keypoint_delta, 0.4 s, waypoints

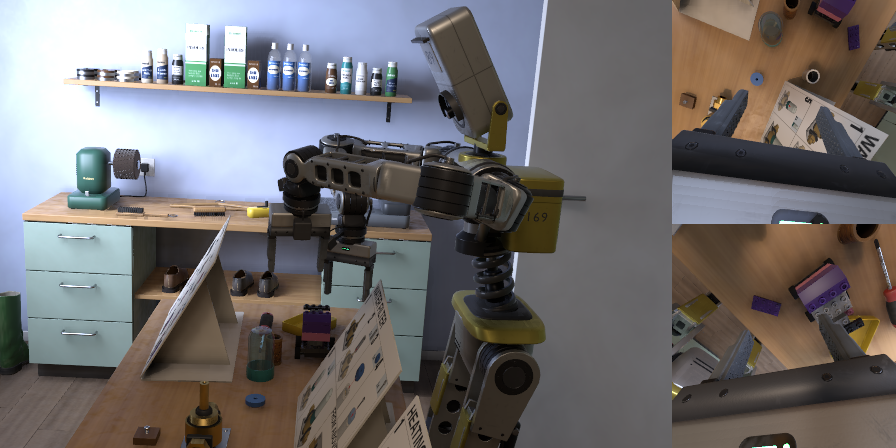R 54 538 1595, 0 100 0, -93 -1 37, 80. L -54 414 1379, -4 97 24, 98 0 19, 84. Base. Camera 706, 1 23 97, 100 -6 0

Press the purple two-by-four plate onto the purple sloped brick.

R542550493477499470526499529 L500500500 B500500500
